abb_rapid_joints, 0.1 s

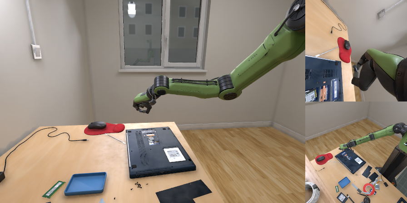R joints 10 44 84 -66 29, 500 -571 892, -10 -42 -90, 83 -53 16, 1, tips 18 35 106, 19 56 108, 7 44 66, -10 42 59. Torso joints 747. Camera 543 244 1181, -11 -96 -27, -99 12 1
MoveAbsJ [9.9,43.5,83.8,-65.8,29.4], vmax, fine, tool0;
g_MoveTo 0.9;
Set_thumb [17.6,34.5,105.8];
Set_index [18.6,56.4,107.9];
Set_middle [6.5,44.5,66.3];
Set_ring [-10.0,42.0,59.1];
Set_torso [746.8];

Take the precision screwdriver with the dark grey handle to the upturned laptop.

MoveAbsJ [9.4,41.0,89.5,-71.1,38.2], vmax, fine, tool0;
g_MoveTo 0.5;
Set_thumb [17.6,36.4,105.0];
Set_index [19.5,53.4,105.9];
Set_middle [6.5,44.5,66.5];
Set_ring [-10.0,42.3,58.7];
